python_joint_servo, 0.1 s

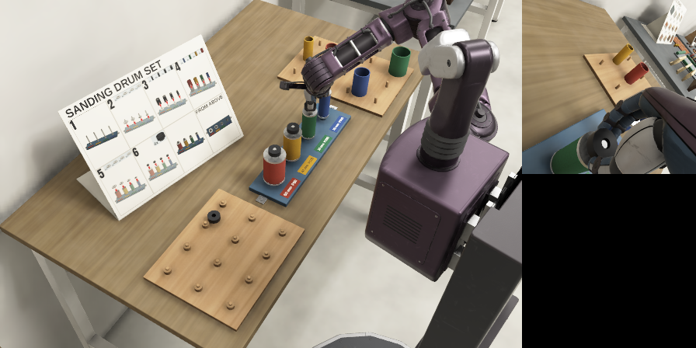R joints 108 48 -130 113 59 -81 127, 488 -267 121, 0 1 -100, 56 -83 -1, 24, tips 12 21 105, 21 58 106, 5 58 105, -9 36 47, -18 35 43. Torso joints 730. Base. Camera -155 659 1107, 44 -50 -74, -75 -66 0
arm.servo_j([1.891, 0.845, -2.265, 1.977, 1.027, -1.417, 2.219])
arm.gripper.move(0.024)
arm.move_thumb(0.012, 0.021, 0.105)
arm.move_index(0.021, 0.058, 0.106)
arm.move_middle(0.005, 0.058, 0.105)
arm.move_ring(-0.009, 0.036, 0.047)
arm.move_little(-0.018, 0.035, 0.043)
torso.move(0.730)
base.move(0.000, 0.000, 0.000)

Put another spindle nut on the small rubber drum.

arm.servo_j([1.951, 0.741, -2.374, 1.921, 1.151, -1.416, 2.387])
arm.gripper.move(0.009)
arm.move_thumb(0.017, 0.039, 0.099)
arm.move_index(0.019, 0.045, 0.102)
arm.move_middle(0.005, 0.049, 0.102)
arm.move_ring(-0.009, 0.035, 0.048)
torso.move(0.731)
